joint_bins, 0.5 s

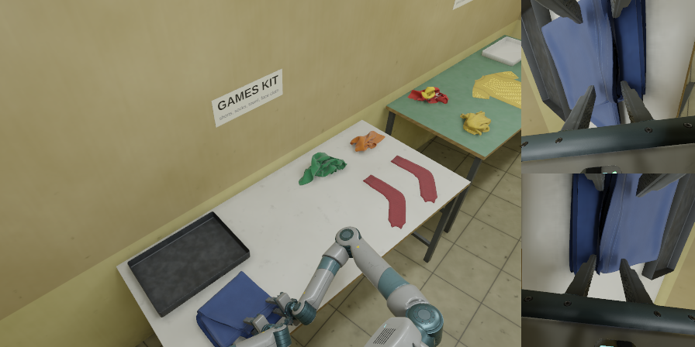R joints 78 26 -104 126 28 -92 16, 594 -70 64, 68 0 -73, 73 0 68, 46. L joints 83 23 -110 125 30 -90 21, 594 58 66, 68 0 -73, -73 0 -68, 49. Torso joints 693. Base. Camera -6 450 1625, 54 -47 -70, -69 -72 -6

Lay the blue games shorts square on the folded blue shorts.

128 128 128 133 128 123 131 108 128 128 129 132 131 125 130 108 128 128 128 128
